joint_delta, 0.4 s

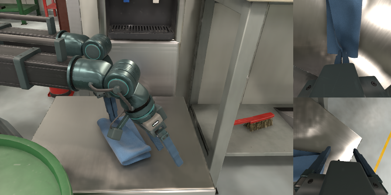R joints 59 80 82 7 -63 -45, 419 -730 483, 33 -33 -89, -30 -92 24, 76. L joints -60 164 167 -1 -82 -45, 442 -489 459, 9 -11 -99, -96 25 -12, 3. Torso joints 206. Camera 56 -971 909, 64 57 -52, 68 -74 3

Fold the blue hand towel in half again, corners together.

R500500500500501500500 L500500500499500500502 T522
